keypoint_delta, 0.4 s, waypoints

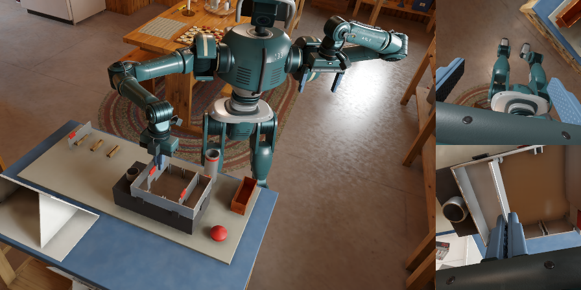R -119 785 790, -2 100 -3, 93 1 -37, 2. L 396 582 1008, 0 100 0, -99 0 -14, 110. Base. Camera 1000, 6 65 76, 100 -9 0

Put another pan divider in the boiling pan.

R501506502504500498496500502 L500500500 B500500500
